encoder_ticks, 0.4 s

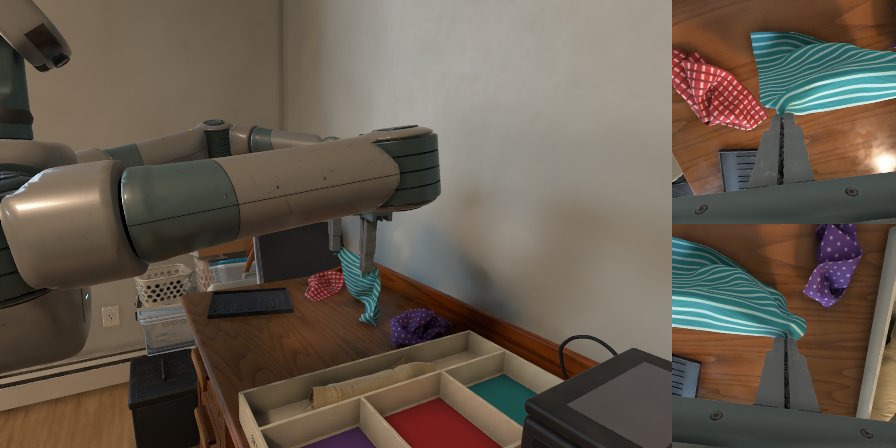R joints 100 16 -91 80 -81 90 -105, 669 -19 169, 1 5 -100, -19 -98 -5, 2. L joints 109 28 -108 79 110 -83 37, 702 173 170, 0 -5 -100, -18 -98 5, 2. Torso joints 581. Base. Camera 159 -708 423, 52 84 -18, 85 -52 2
3184,2225,1011,2957,1130,3071,857,2,3286,2362,816,2942,3298,1109,2470,2,581,0,0,2048

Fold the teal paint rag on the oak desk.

3243,2253,1048,2988,1182,3134,813,0,3366,2374,833,3019,3349,1067,2590,5,582,0,0,2048
